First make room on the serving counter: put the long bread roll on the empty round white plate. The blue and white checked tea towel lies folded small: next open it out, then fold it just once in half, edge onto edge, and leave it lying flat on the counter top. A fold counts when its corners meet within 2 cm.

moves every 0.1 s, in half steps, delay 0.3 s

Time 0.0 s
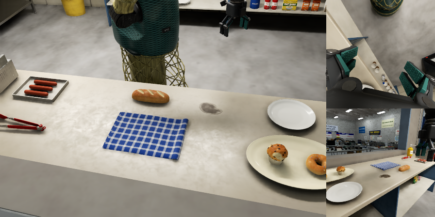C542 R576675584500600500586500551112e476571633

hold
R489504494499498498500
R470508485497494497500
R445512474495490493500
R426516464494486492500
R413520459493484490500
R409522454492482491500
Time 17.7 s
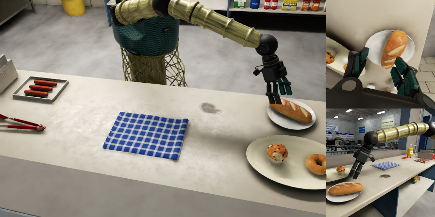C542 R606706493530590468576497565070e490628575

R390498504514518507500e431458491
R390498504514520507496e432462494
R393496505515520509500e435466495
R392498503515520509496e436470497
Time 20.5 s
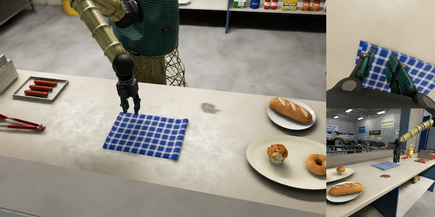C542 R449719500501600500597499477040e389599584

hold
hold
R499514503500502500500
R495530504
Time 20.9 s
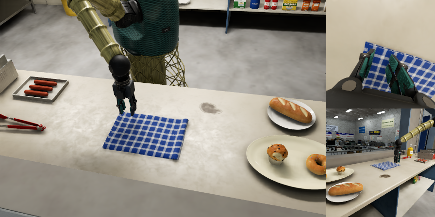C542 R447719500500600500597500476040e388599584

R497536503
R499532503
R499526503
R501522502
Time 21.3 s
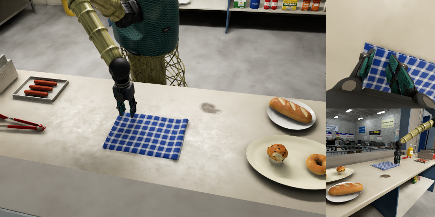C542 R446725500500600500597500475040e389600583

R501514502
hold
hold
R488508518e482500508
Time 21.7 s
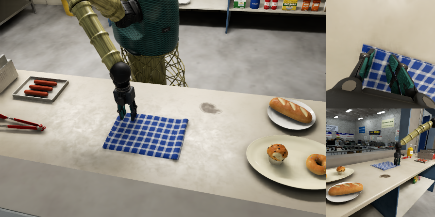C542 R446728500500600499597500476040e390601581

R477504538e470492522
R464504557e462482534
R458504568e459478542
R455504574e459478546
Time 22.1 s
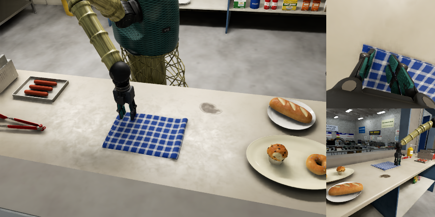C542 R444728504500600500597500476040e387600584

R455504574e460478548
R454506574e461478547
R454506574e462480549
R454504574e465480550
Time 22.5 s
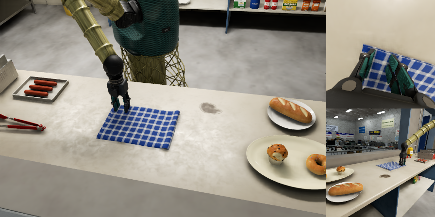C542 R435728519500600499597499476040e378595594

R454506574
R455506574e502462551
R455504574503500501500e553438553
R456506575e591426550
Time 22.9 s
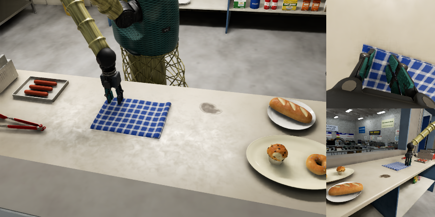C542 R423728536501600499597499476040e370590606

R455506574e600432546
R453504573e592444541
R454504570e579456536
R464504557e559470525
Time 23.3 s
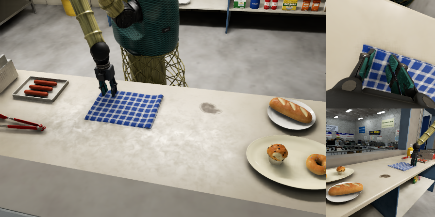C542 R415728550500600499597500476040e386575617

R476504541e539484516
R485506522e522492506
Re508498499
hold
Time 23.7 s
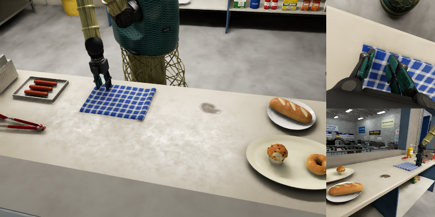C542 R407728562500600500597500475040e398568624

hold
R501492502e517494504
R497484503500500500496e533488512
R487484510499500498500e532488514
R475490517498500496500e522490515
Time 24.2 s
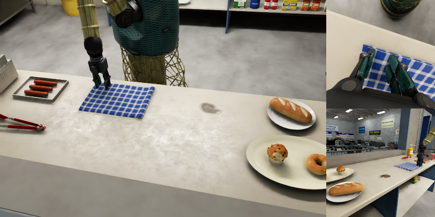C542 R407728563500600500597500475040e401567625

R465498519498500496500e513492510
R465504519498500496500e508496503
R480512513e503502492
R496518506500500500490e501508482
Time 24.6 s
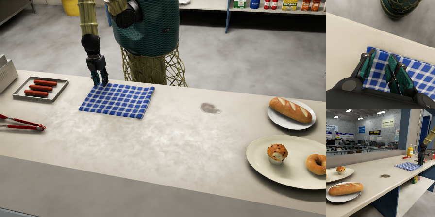C542 R403726565502600499597498475036e406565628

R504514500
R507506497500500500481
R510500498
R510502498500500500491
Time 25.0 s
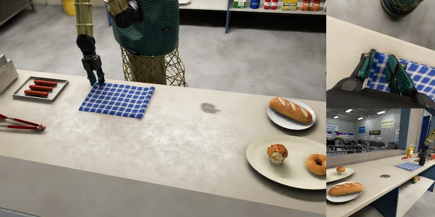C542 R399729567504600499597496475031e406566626

R512502497
R512502497500500500495
R513506499
R511508500
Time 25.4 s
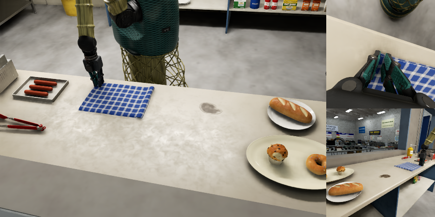C542 R401728567504600499597496476009e407566626

R506510499
R504508500
R504492500
R503476501502500499490
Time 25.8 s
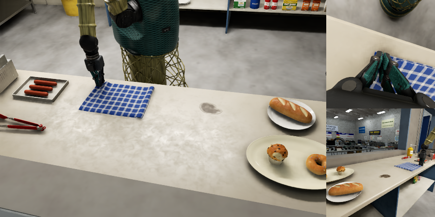C542 R403728566503600498597496475005e408565626

R500480500
R500490500
hold
hold
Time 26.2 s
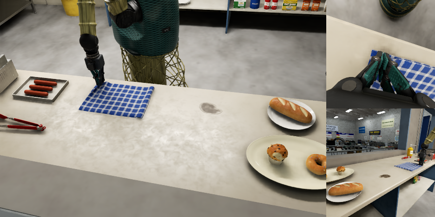C542 R403725566504600498597496476003e409564629

hold
hold
hold
hold
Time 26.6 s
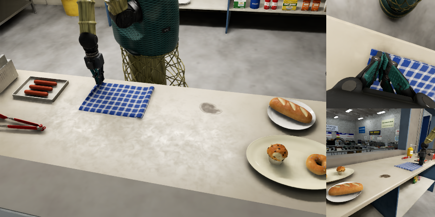C542 R403724566504600499597496475003e409564629

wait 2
R514484492501506502500
R526468480501512502500
R544450466502516504500
R556442454502518504500
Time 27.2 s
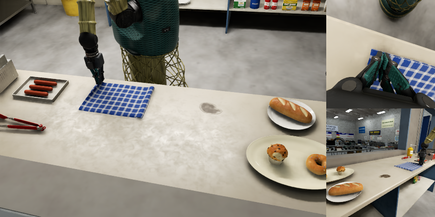C542 R403724566504600499597496475003e411563630

R567446447501522502500
R571454443500524500500
R575458442500522500500
R579464440500520500500
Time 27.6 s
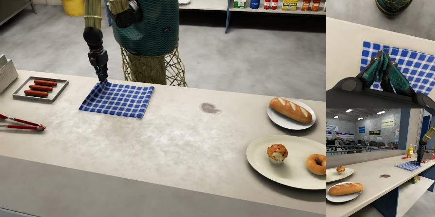C542 R413713558500600500593500463003e428561632

R581468439499520498500
R583472440499520498500
R584476442499520498500
R587480443499518498500
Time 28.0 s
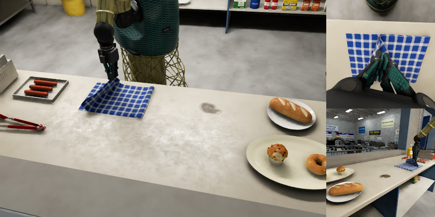C542 R430704545499600500585501448003e445564630

R590484446499516498500
R590490451499516498500
R593494453499516498500
R595498457500512500500
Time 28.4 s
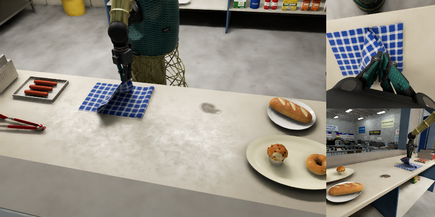C542 R452699530500600500576500435003e460568626

R597504463
R599508468497498499500
R602512478497494499500
R601516487499492498500
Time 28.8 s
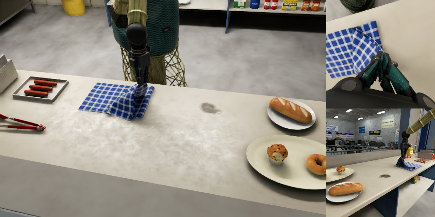C542 R473699521499600501570501429003e473575621

R601524498499484498500
R600528505499478498500
R598530515499476498500
R597530519499476498500
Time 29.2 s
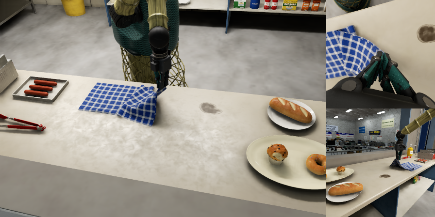C542 R495702518500600500575500434003e484581619

R597534524500476500500e512514488
R596534526500474500500e507514486
R594532525499474498500e516516491
R593534530499474498500e508516483
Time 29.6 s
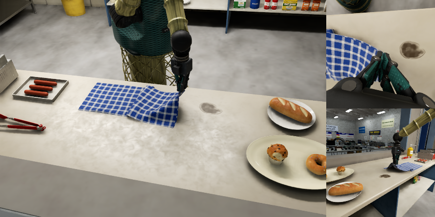C542 R517710522499600500586501449003e490586618

R586534528499476498500e509518481
R573534523501478497500
R555530518501484497500
R538524512500490500500
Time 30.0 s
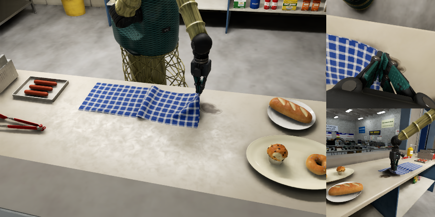C542 R535716527499600500593501465003e493590615

R518512507500494500500
hold
hold
hold
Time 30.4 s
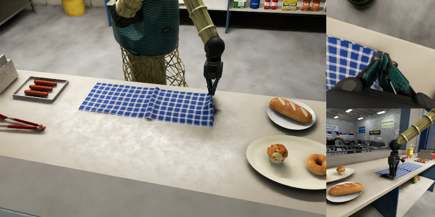C542 R546722530500600500597500475003e497594614

hold
hold
R510506498
R519516494e501512482
R525522493e494516472
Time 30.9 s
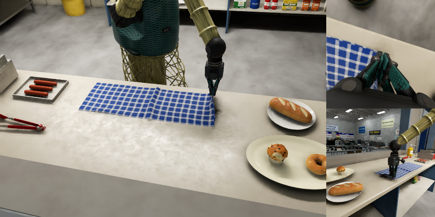C542 R546722530500600500597500475003e497593614

R525522493e500518476
R524520494
R520518496499500498512
R518508497
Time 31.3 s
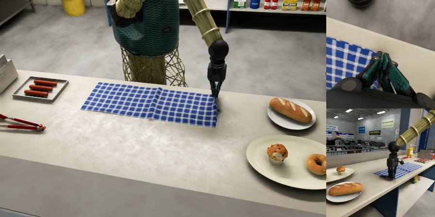C542 R550726529500600500597500475003e498597609

R515500496500500500524
R515488496
R516482497
R510468498
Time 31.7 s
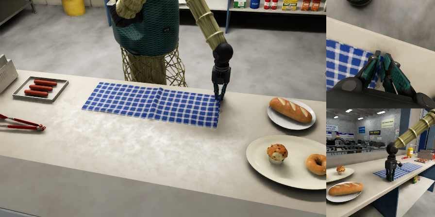C542 R555728528500600500597500475019e500600608

R502456499500502500504
R494450502499510498500
R491452504499522498500e483474516
R489458505500536500500e484478513
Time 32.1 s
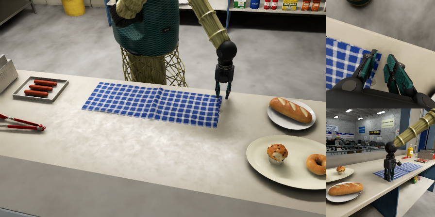C542 R557721527500600500597500475034e500598610

R488470503501548502500e486484508
R493484503500552500500e493490505
R494492502500554500503e494494502
R496498502500554500500e498498501
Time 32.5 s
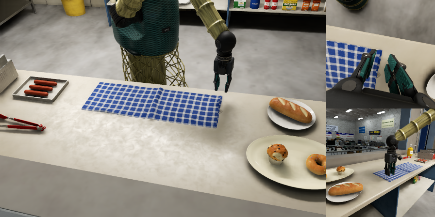C542 R555713528500600500589500455034e497593613

R496500502500554500500e497498499
R496500502500554500500e500498500
R496500502500554500500e498498501
R496500502500554500500
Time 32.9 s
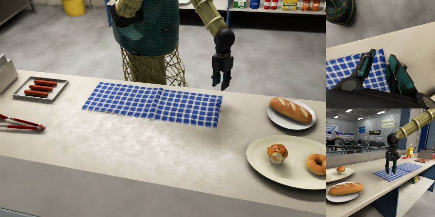C542 R554712528500600500564500423037e496592614

R496500502502554499500e506500508
R497500503500554500500e499498503
R494502502500554500500e496498500
R493512503500550500500e498502496
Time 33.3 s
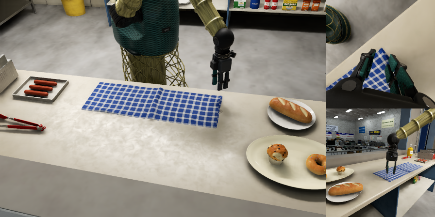C542 R553712529500600500527500404037e497592615

R493522503500546500500e507506501
R491532504500532500500e514510503
R489534505500518500500
R492522501
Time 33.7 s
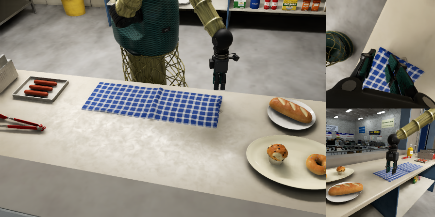C542 R552714529500600500487500401037e497592615

hold
hold
hold
R501514497500502500503
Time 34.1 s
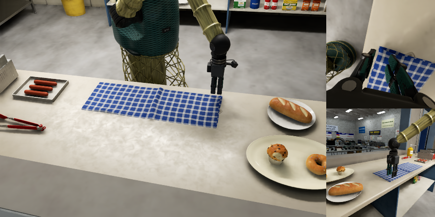C542 R550719529500600500475500403037e499594615

R501530493
R502536495
R501532497
R499528503
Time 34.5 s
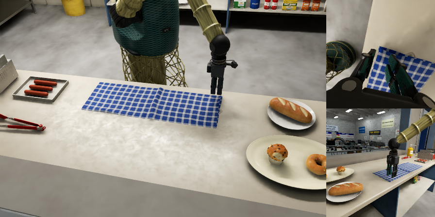C542 R550721529500600500474500403040e500596613

R499524503
R500516500
hold
hold
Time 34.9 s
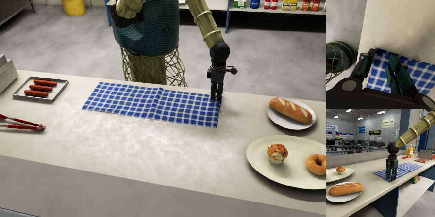C542 R550728529500600500474500403040e501599611

hold
hold
R498502496500500500490
R499500492500500500480
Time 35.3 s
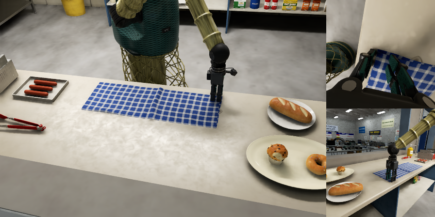C542 R550729529500600499474499403040e501599611

R497500488
R497502488502500499490
R495502489500500500490
R495502489500500500491
R498504490500500500495
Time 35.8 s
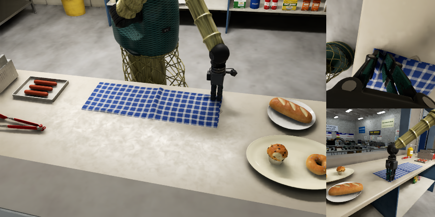C542 R550729527500600499474499403018e501599610

R498504490
R499502492
R500500496
R500484500
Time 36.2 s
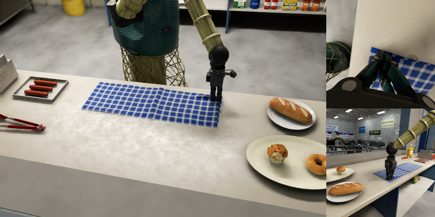C542 R549729525500600499474500403003e501600608

R500468500
R500472500
R499488503
R500500500
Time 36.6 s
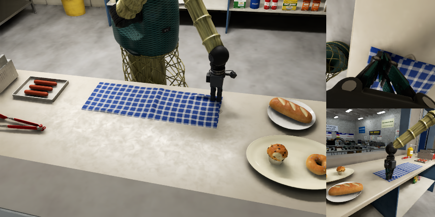C542 R549726524500600499474500403003e500599609

hold
hold
hold
hold
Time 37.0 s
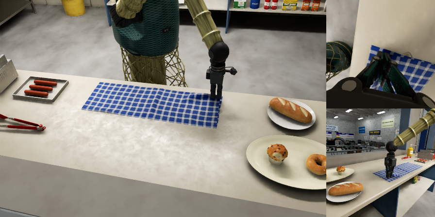C542 R549725524500600499474500403003e500598610

hold
R491480493500506500500
R479460483500510500500
R462440468500514500500
R448432455500520500500e466478491
R438436442502522499500
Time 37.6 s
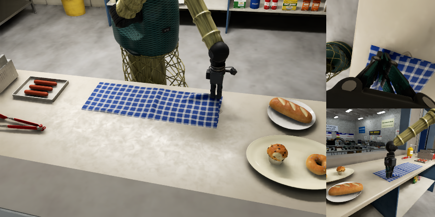C542 R547721522500600499471499404003e498597610

R431446436502524499500
R429454430501524502500
R430460428499522503500
R434470422498522501500
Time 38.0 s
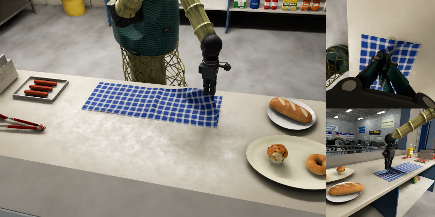C542 R536708512501600500458500409003e490593607

R435480415500520500500
R441490408500514500500
R450500404498508501500e467546429
R466514401498500501500e473562422
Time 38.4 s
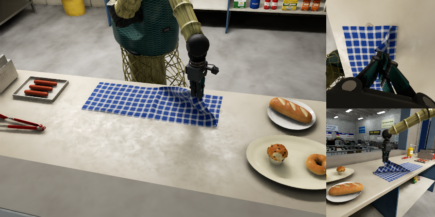C542 R519700493500600500441500419003e484596598

R485526400500490500500
R505538400498482501500
R521546402496476500500
R533546405488472497500
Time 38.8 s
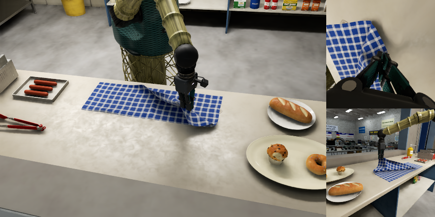C542 R511702471500600501441501419003e478610581

R538546407478470494500
R540544415470472491500
R540542426465474489500
R534536448470478491500
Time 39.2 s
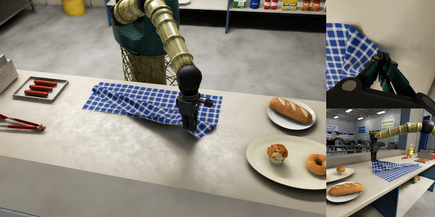C542 R515711452501600496456497410003e478634566

R528528468481484495500
R518516486
hold
hold
